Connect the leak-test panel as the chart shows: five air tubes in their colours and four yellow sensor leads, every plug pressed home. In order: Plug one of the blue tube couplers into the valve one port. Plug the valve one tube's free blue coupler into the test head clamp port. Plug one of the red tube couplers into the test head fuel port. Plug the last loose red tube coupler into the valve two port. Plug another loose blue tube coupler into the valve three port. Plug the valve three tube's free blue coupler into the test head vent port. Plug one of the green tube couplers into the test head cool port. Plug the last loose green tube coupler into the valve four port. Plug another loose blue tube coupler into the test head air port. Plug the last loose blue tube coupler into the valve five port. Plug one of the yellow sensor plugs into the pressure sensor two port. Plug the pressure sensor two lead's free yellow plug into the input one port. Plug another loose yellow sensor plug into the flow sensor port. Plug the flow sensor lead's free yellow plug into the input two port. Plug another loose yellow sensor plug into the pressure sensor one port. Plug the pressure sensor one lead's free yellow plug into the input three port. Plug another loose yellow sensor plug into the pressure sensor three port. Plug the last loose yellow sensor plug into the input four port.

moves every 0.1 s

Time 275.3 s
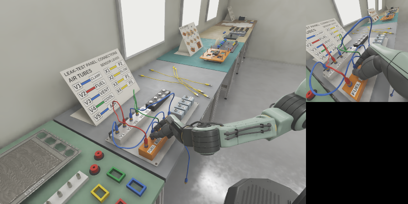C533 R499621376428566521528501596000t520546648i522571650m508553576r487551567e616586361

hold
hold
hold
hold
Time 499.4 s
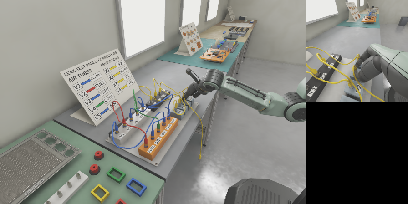C533 R542621447446581525552509585000t515540648i522566650m508553580r487550571e640599387

Rt504494501i498512500m500499506r500500508
Rt504493501i498513500m500500503r500499507
Rt503494500i499507500m500500503
Ri500502500m500500503
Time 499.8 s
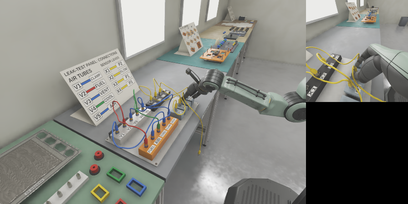C533 R542621447446581525552509585012t520534648i520578650m508552586r487548580e640599387

Rt502497500
Rt501498501m499500503
Rt500499501
hold
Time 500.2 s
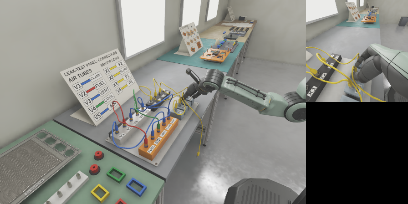C533 R542621447446581525552509585013t521533649i521578650m508552589r487548580e640599387

Rt499500500m500501501
R504493499t499500500
R509484497
R513476494500498500500t499501500i500499500
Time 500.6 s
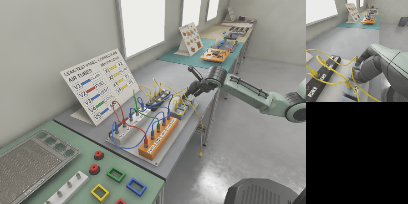C533 R545617446446581524552509585013t520533649i521578650m508553590r487548580e641599386

R516471493499494501500t499499500i499501500
R514473495498489502500t499497500i499503500
R510479498498485502500t500497500
R507484500497483502500
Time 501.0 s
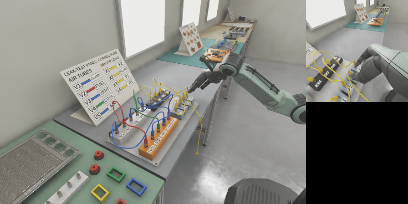C533 R550606444441580512535512593017t519531649i520581650m508553590r487548580e648601386

R505485500497482503500
R505485499497482503500
R505485500497482503500
R505485500497482502500
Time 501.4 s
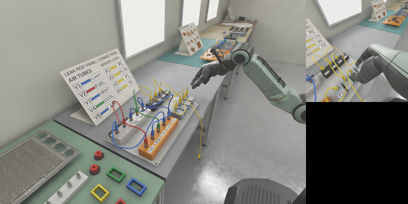C533 R552599442437577490507518598017t519531649i520581650m508553590r487548580e653602387

R504485500497482502500
R504485501496482502500
R504485500496482502500
R504485500496482501500
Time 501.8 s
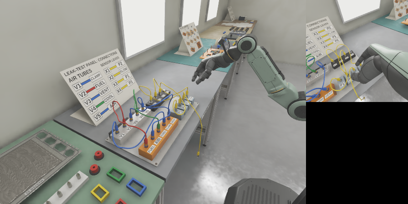C533 R554592441441574469479523595017t519531649i520581650m508553590r487548580e652601391

R505486499496482501500
R508490496497482501500
R512494493497482501500
R519501486497482502500
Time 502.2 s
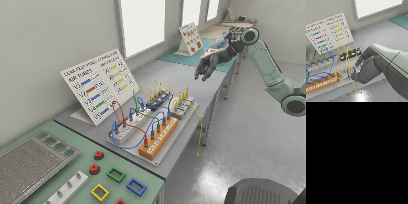C533 R559588438451572450453526584017t519531649i520581650m508553590r487548580e651600397

R526510480498482502500
R530515476498482502500
R531516473498482503500
R531520473498482503500
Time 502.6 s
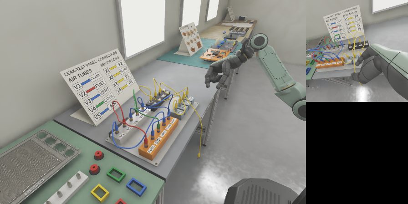C533 R571594427462569439433525570017t519531649i520581650m508553590r487548580e660602391

R531525475498482503500
R527534482499485504500
R520544490500489505500
R513550498500494506500
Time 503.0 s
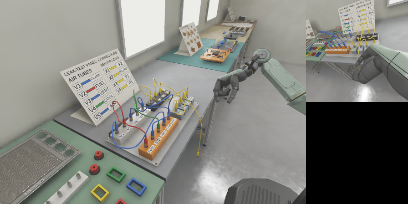C533 R583611419472566430417519552017t519531649i520581650m508553590r487548580e670603380

R508553505500498507500
R506554508501500507500
R505554509501501507500
R505553508501501507500
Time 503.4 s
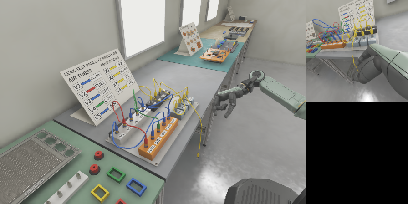C533 R586635422465562430415510551017t519531649i520581650m508553590r487548580e674603373

R505553508501501506500
R502553507501502505500
R498553505501503504500
R494553503501506502500
